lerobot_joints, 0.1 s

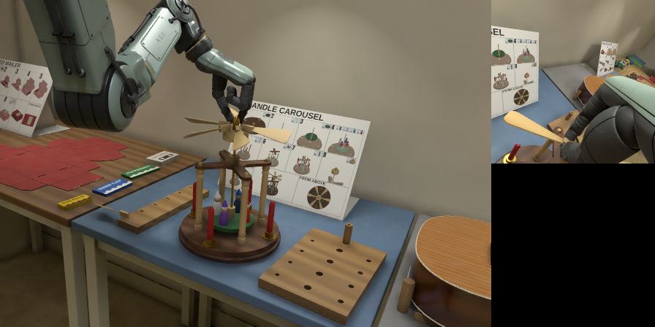R joints -20 18 97 -43 -100 72, 641 56 304, 14 -4 -99, 43 -90 10, 0, tips 20 44 148, 22 65 150, 8 54 76, -13 52 68. Torso joints 844. Base. Camera -186 -415 527, 83 44 -34, 49 -87 7
{"j1.pos": -20.0, "j2.pos": 18.3, "j3.pos": 97.2, "j4.pos": -42.5, "j5.pos": -100.1, "j6.pos": 72.2, "grip.pos": 0, "thumb_x.pos": 19.9, "thumb_y.pos": 44.0, "thumb_z.pos": 147.8, "index_x.pos": 22.0, "index_y.pos": 65.4, "index_z.pos": 150.1, "middle_x.pos": 8.3, "middle_y.pos": 53.8, "middle_z.pos": 76.1, "ring_x.pos": -13.3, "ring_y.pos": 52.1, "ring_z.pos": 67.6, "t1.pos": 843.5, "forward.pos": 0.0, "left.pos": 0.0, "turn_left.pos": 0.0}

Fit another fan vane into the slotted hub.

{"j1.pos": -19.9, "j2.pos": 18.1, "j3.pos": 97.0, "j4.pos": -42.4, "j5.pos": -99.8, "j6.pos": 72.5, "grip.pos": 0, "thumb_x.pos": 22.1, "thumb_y.pos": 57.5, "thumb_z.pos": 143.6, "index_x.pos": 24.9, "index_y.pos": 52.0, "index_z.pos": 144.9, "middle_x.pos": 8.2, "middle_y.pos": 53.2, "middle_z.pos": 76.7, "ring_x.pos": -13.3, "ring_y.pos": 52.2, "ring_z.pos": 67.6, "t1.pos": 843.5, "forward.pos": 0.0, "left.pos": 0.0, "turn_left.pos": 0.0}
